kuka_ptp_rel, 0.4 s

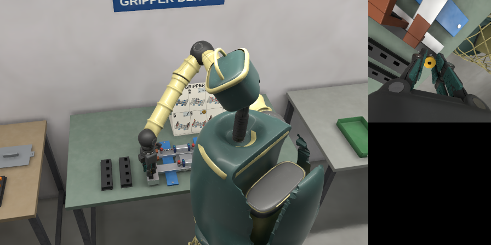R joints 100 19 54 122 80 58 -155, 520 37 115, 1 -1 -100, -98 21 -2, 23. Torso joints 835. Base. Camera -454 759 1568, 52 -51 -68, -69 -72 2

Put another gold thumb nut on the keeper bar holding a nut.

PTP_REL {A1 -0.12, A2 -0.10, A3 -0.23, A4 0.27, A5 -0.12, A6 -0.20, A7 -0.77}
GRIP(14.8)
